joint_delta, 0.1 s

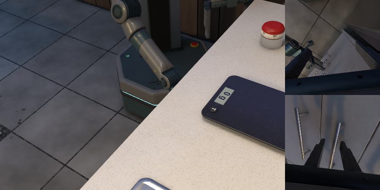R joints 33 -3 -41 34 16 0 88, 796 32 30, 80 41 -44, 33 32 89, 42. L joints 68 33 -74 107 73 -98 70, 569 143 308, 0 0 -100, 0 100 0, 128. Torso joints 627. Camera 1647 -267 1076, -73 5 -68, 16 98 -9

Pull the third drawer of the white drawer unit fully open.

R501500499499501499501460 L500500500499500500500500
